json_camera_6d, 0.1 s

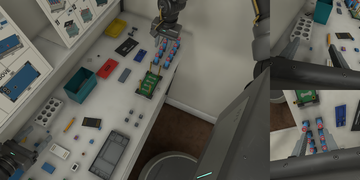R 119 -191 816, -3 50 86, -89 -40 20, 40. L -350 162 687, 36 -54 76, 92 35 -19, 74. Base. Camera 1585, 2 -51 -86
{"right": {"position": [0.119, -0.191, 0.816], "rotation": [-0.447, 0.768, -0.459, -0.894, -0.399, 0.204], "gripper": 0.040}, "left": {"position": [-0.350, 0.162, 0.687], "rotation": [0.169, -0.766, -0.620, 0.916, 0.354, -0.188], "gripper": 0.074}, "base": [0.000, 0.000, 0.000]}

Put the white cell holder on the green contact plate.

{"right": {"position": [0.119, -0.190, 0.816], "rotation": [-0.447, 0.767, -0.459, -0.894, -0.399, 0.204], "gripper": 0.040}, "left": {"position": [-0.360, 0.158, 0.691], "rotation": [0.170, -0.767, -0.618, 0.918, 0.352, -0.183], "gripper": 0.074}, "base": [0.000, 0.000, 0.000]}
